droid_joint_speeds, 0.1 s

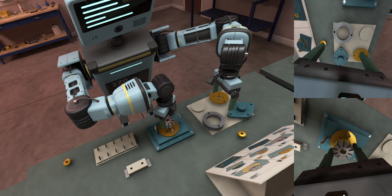R joints 121 2 -88 90 -87 92 -128, 442 74 91, 0 1 -100, -59 81 1, 60. L joints 140 56 -101 101 103 -94 125, 506 317 162, 0 0 -100, -98 18 0, 110. Torso joints 382. Base. Camera 883 -104 676, -72 18 -67, 37 91 -16

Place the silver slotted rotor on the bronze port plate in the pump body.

[-0.01, -0.01, -0.01, -0.01, -0.01, -0.01, 0.00, 0.55, 0.00, 0.00, 0.00, 0.00, 0.00, 0.00, 0.00, 0.00, 0.000, 0.000, 0.000, 0.00]
